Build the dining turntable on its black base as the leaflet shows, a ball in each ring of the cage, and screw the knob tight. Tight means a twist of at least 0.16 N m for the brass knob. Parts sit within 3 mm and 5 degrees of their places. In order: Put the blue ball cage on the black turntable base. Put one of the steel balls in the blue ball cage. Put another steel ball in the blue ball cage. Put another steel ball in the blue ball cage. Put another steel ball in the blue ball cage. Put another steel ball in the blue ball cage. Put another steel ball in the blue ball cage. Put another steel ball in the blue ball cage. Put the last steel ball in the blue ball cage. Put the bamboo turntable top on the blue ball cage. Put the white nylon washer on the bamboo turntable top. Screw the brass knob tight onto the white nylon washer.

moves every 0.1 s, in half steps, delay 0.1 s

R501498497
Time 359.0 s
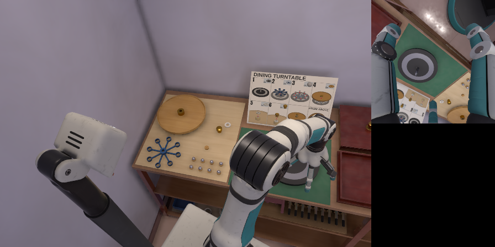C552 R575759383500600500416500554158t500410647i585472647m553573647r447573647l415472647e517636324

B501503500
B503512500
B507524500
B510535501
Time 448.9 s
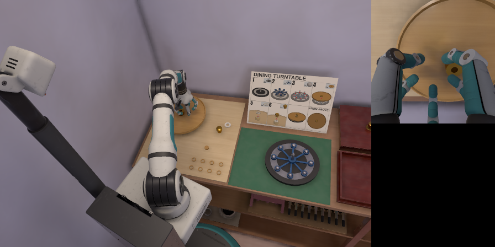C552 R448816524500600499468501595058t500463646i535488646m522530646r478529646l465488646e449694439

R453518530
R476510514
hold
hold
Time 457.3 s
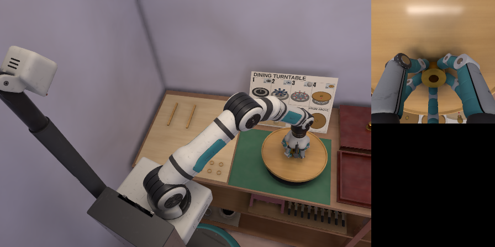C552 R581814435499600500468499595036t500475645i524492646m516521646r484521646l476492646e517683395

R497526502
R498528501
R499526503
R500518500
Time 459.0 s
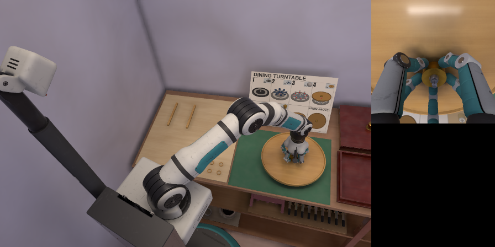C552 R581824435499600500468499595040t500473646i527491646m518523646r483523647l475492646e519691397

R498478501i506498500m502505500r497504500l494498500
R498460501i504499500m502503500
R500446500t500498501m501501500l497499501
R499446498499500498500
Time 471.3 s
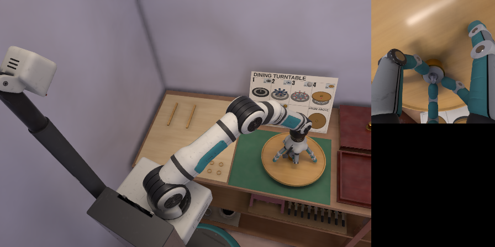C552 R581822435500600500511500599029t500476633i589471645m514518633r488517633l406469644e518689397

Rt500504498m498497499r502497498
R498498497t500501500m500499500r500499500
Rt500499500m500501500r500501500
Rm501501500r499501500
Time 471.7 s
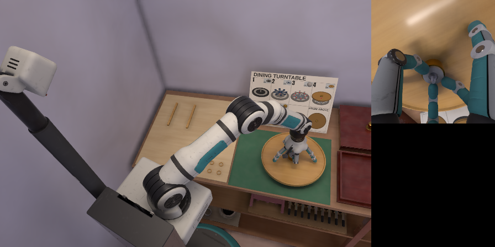C552 R581822435500600500511500599029t500477633i589471645m514518633r487517633l406469644e518689397

R497498499t500498500r499501500
R497496499t500498500m501502500r499502500
R500482500t500496500m503503500r498503500
R501468502t500494500i511496494m504506500r495507500l491497494
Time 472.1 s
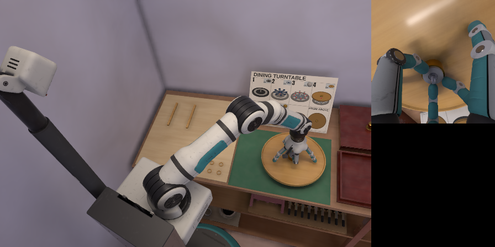C552 R581822435500600500511500599032t500475633i589471645m514519633r487519633l406469644e518688397

R502456499i515495491l486496490
R500454496i518495488r497504500l486496490
R500470496i512497491l490497492
Ri510497492l493498494
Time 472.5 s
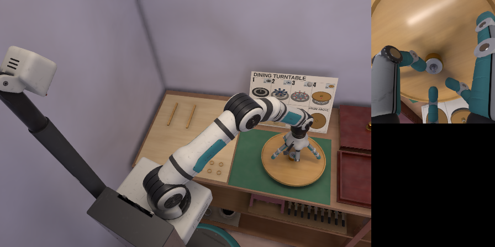C552 R582814435500600500511500599045t500469633i602466638m518525633r482525633l395466636e517683396

hold
Rl497499497
hold
Rt500493506i497501503m504506505r496506506l503501502
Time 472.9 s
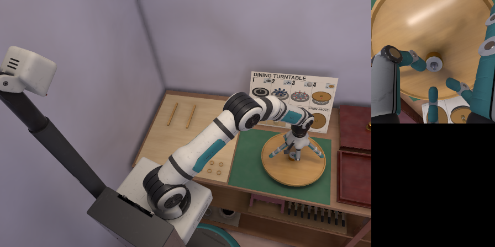C552 R582813435500600500511500599046t500469633i612463630m518525633r482525633l388464630e516682395

Rt500476514i488504509m515520514r485520514l511504509
Rt500457515i479507514m525534515r475534515l520506514
Rt500453508i477507514m529540508r471540508l523507514
Rt500468501i484505509m520527501r480528501
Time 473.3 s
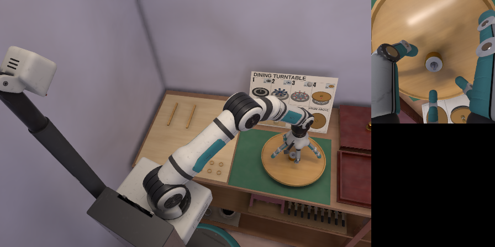C552 R582813435500600500511500599108t500437649i598468640m536550649r464549648l401468640e516682395

Rt500481497m512517497r488517497
hold
hold
hold
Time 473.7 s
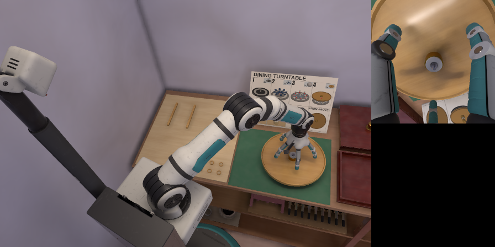C552 R582813435500600500511500599158t500410647i586472647m553573647r448572647l414472646e516682395

R484488507t500505500i498501500m499499500r501498500l502501500
R465480519t500510500i494502500m497496500r503495500l505502500
R442480535502498499500t500512500i492503500m495493500r505493500l508503500
R424488548500494500500t500510500i491503500m494492500r506492500l510503500
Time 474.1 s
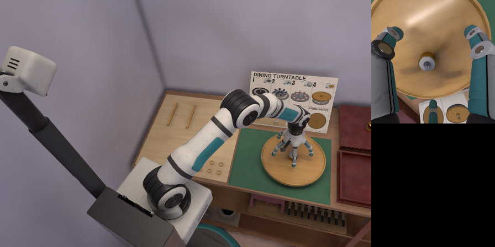C552 R575810439500600501510499599150t500419647i580474647m550569647r451568647l419474647e513678397

R413492557500488500500t500507500i490503500m494491500r506492500l510503500
R409496561500486500500t500505500i490503500m494491500r506491500l510503500
R402500563500486500500t500504500i490503500m493491500r506491500l510503500
R400502562501484502500t500504500i490503500m493491500r507491500l511503500
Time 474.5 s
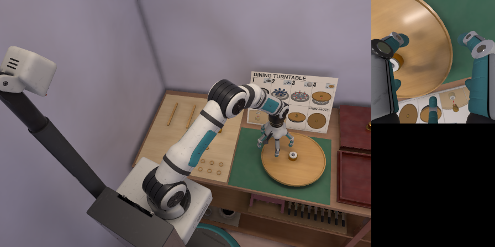C552 R558810451500600500502500600130t500427647i570477647m543559647r457559647l430477647e506674403

R401502557501484502500t500505500i490503500m493491500r507491500l511504500
R404502555500484500500t500507500i490503500m493491500r507491500l511504500
R405506556500484500500t500508500i490503500m493491500r507491500l511504500
R408510560501486502500t500508500i490504500m493491500r507490500l511504500
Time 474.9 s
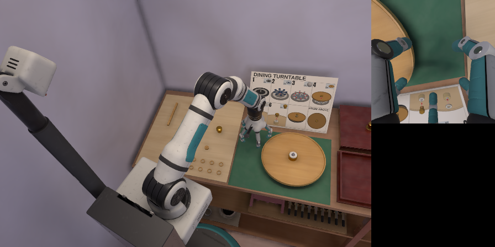C552 R536811464501600500490500600108t500434647i558481647m535548647r465548647l443482647e495671411

R409512561501486502500t500508500i489504500m493490500r507490500l511504500
R410512563501484502500t500508500i489504500m493490500r507490500l511504500
R410514560501484502500t500509500i489504500m493490500r507490500l512503500
R413516557501486502500t500510500i489504500m493490500r507490500l512503500
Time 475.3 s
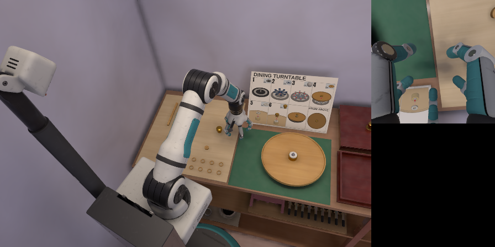C552 R514814480500600500477500597079t500445647i544486647m526536647r474535647l457486647e483673421

R414520556500486500500t500511500i488504500m497495500r503495500l510503500
R419522555502486499500t500511500i494502500m497495500r503495500l505502500
R436528545503490501500t500511500i494501500m497497500r502497500l504501500
R456530528t500511500
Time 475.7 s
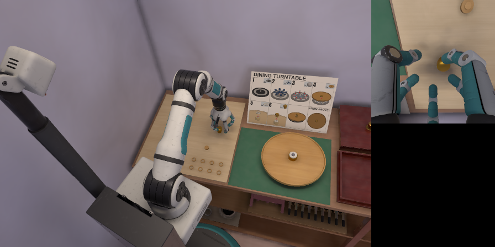C552 R496820492500600500468500595060t500459647i535489647m521529647r479529647l466489647e474679429

R478520511t500503499i493502498m496495498r504495498l506502498
Rt500501500i499501500m500499500r501500500l501500500
Rt500502500i501500500l499500500
hold
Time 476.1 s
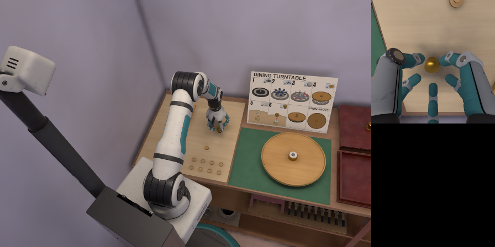C552 R494823493500600500468500595052t500463646i531490647m519526646r481526646l470490646e473682430

hold
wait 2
R502498496
hold
hold
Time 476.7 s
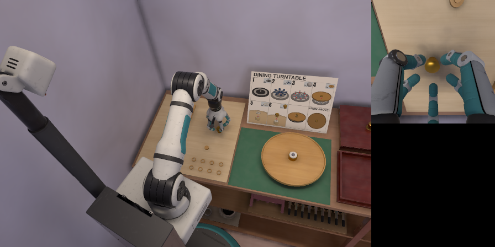C552 R494822493500600501468499595052t500466647i533489647m520527647r481528647l468489647e473682430

hold
R503518498
R505538501
R505544504
R502534503500498500500
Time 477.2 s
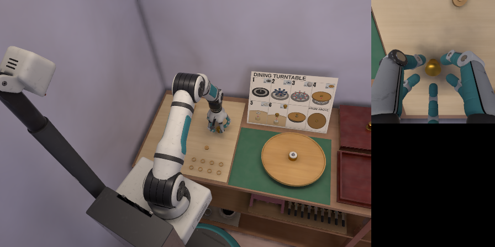C552 R494827493500600500468500595052t500466647i533489647m520527647r481528647l468489647e474685431

R500518500
R501504497500500500500
hold
R501498497
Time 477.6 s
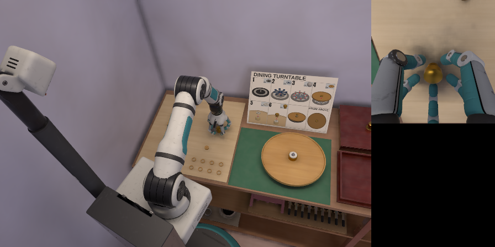C552 R495832494500600500468500595052t500466647i533489647m520527647r481528647l468489647e474690433

Rt500502500i497501500m498498500r501498500l502501500
Rt500505500i494502500m496495500r503495500l505502500
Rt500509500i491503500m494493500r505492500l508503500
Rt500510500i489503500m494491500r506491500l510503500
Rt500505500i494502500m496495500r503495500l507502500
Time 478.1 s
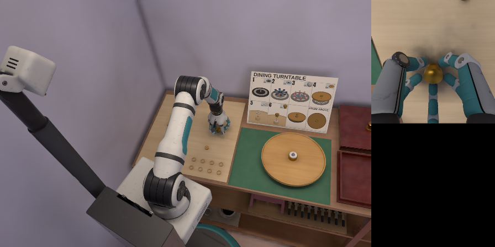C552 R495832494500600500468500595036t500474647i525492647m515521647r485521647l474492647e474690433

Rt500505500i494502500m497495500r504495500l505502500
Rt500501499i497501498m498497498r502497498l502501499
Rt500506497i490503495m494492495r506492495l508503496
Rt500510495i484505491m490487491r510487491l515505492
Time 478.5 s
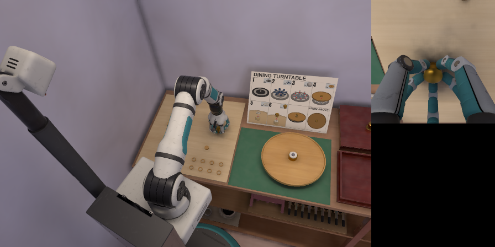C552 R495832494500600500468500595031t500477647i522493647m514519647r486519647l477493647e474690433

Rt500513494i482507490m489485490r512485490l518506490
R501494497t500512494
R507480496
R515466491r511485491
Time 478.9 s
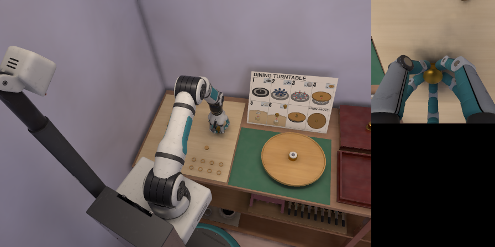C552 R495832494500600500468500595028t500479646i520493646m513518646r487518646l479493646e474690433

R533460478500492500500
R550460463500484500500
R560464455500474500500
R563470453500466500500
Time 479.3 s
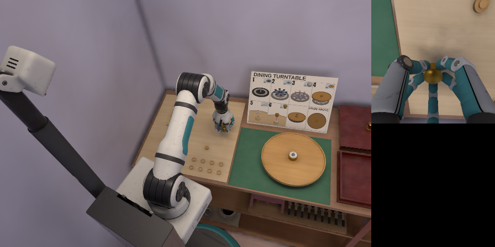C552 R503824489500600500460500592028t500479646i520493646m513518646r487518646l479493646e477683429

R566476451500464500500
R571476451500464500500
R571476451500464500500
R568476450500464500500
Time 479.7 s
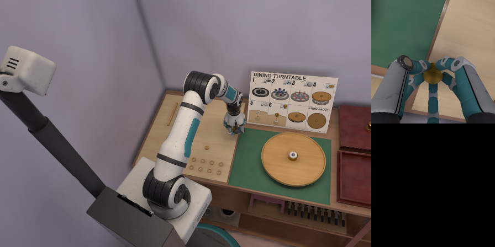C552 R520818477499600500434499575028t500479646i520493646m513518646r487518646l479493646e487676421

R567476453499464498500
R567474453499462498500
R568476450500462500500
R569478447500464500500r510484490l516506491
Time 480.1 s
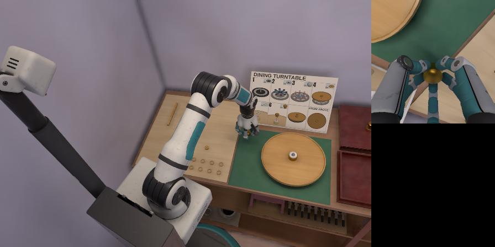C552 R532814469500600500417499556028t500479646i520493646m513518646r487518646l479493646e492674416

R571482446499464498500
R572482448499464498500
R569482452500464500500
R568482455500464500500
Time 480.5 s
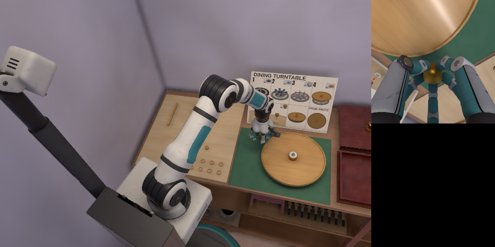C552 R548810458500600500405500532028t500479646i520493646m513518646r487518646l479493646e499672409

R569484452500464500500
R571484451500462500500
R571486451499462498500
R570488449499464498500
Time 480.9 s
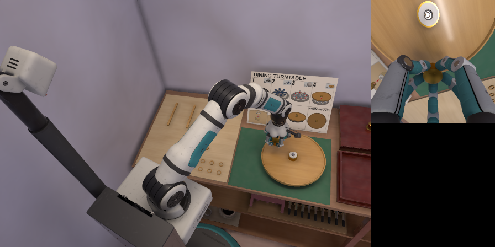C552 R563807447499600500400499504028t500479646i520493646m513518646r487518646l479493646e506673402

R569492447500464500500
R565498449500466500500
R551508460499476498500
R533516473499488498500
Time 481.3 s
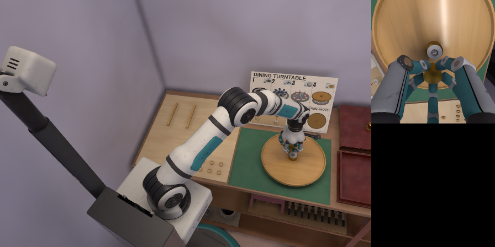C552 R578807437499600499402499478028t500479646i520493646m513518646r487518646l479493646e513677396

R514512489502494499500
Ri484508490m490485491l516507490
R499496498
hold
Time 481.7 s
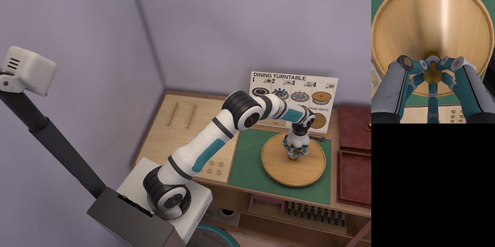C552 R581809435499600500403499474028t500479646i520493646m513518646r487518646l479493646e515680394

hold
hold
R497496502
hold
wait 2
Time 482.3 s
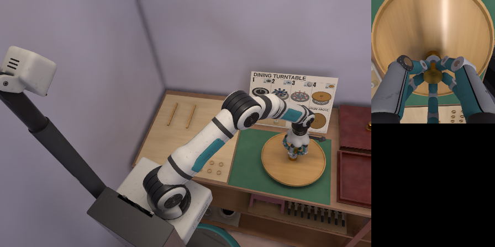C552 R581809435500600500403500474028t500479646i520493646m513518646r487518646l479493646e515680395

R497500499
R497502499
R499506498
R500508500
R497508499
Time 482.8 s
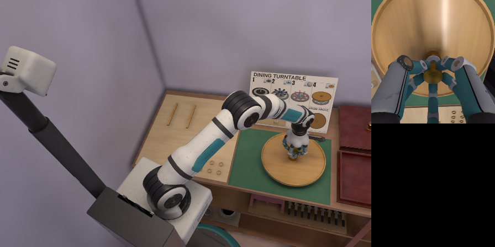C552 R581810435500600500403500474028t500479646i520493646m513518646r487518646l479493646e516681395

R497508499
R497508499
R500506500i484507491m491485491r510484490l516508491
R500502500
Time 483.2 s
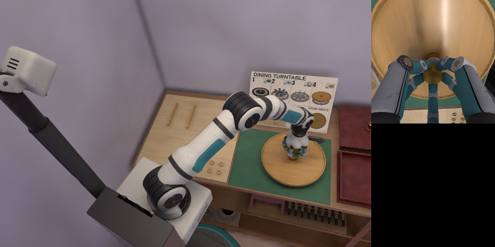C552 R581813435500600500403500474028t500479646i520493646m513518646r487518646l479493646e516682395

R499496498
hold
hold
hold
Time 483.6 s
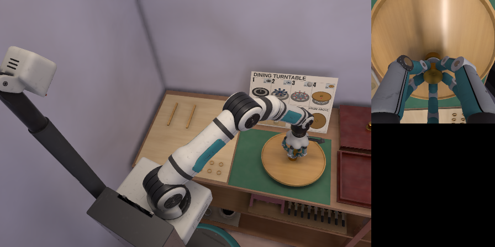C552 R581813435500600500403500475028t500479645i520493646m513518646r487518646l479493646e516682395

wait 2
R500496500500524500500
R500496500500550500500
R501496502499576498500
R501496502499596498500
